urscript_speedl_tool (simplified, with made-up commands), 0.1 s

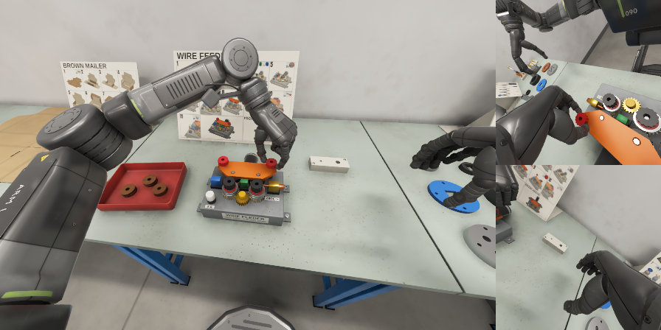R 329 244 194, -8 100 1, 9 0 100, 70, tips 15 4 125, 21 89 125, 4 89 126, -13 90 122, -28 91 109. L 53 294 299, 0 100 0, -80 0 60, 15, tips 17 -25 124, 15 -65 126, 7 -45 63, -10 -43 56, -22 -42 51. Base. Head 8 35. Camera 398, -2 71 70, 100 3 0

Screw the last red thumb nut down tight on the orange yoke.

right: speedl(in_tool([0.000, 0.000, 0.000, 0.00, 0.00, 0.00]), a=5)
right: rq_move(69)
right: set_thumb([0.000, 0.000, 0.000])
right: set_index([0.000, 0.000, 0.000])
right: set_middle([0.000, 0.000, 0.000])
right: set_ring([0.000, 0.000, 0.000])
right: set_little([0.000, 0.000, 0.000])
left: speedl(in_tool([0.009, 0.004, 0.003, 0.00, 0.01, -1.52]), a=5)
left: rq_move(187)
left: set_thumb([-0.010, 0.044, 0.000])
left: set_index([0.001, -0.046, 0.000])
left: set_middle([0.001, 0.005, 0.043])
left: set_ring([0.000, 0.020, 0.030])
left: set_little([-0.007, 0.002, 0.023])
set_base([0.000, 0.000, 0.00])
set_head([0.00, 0.00])
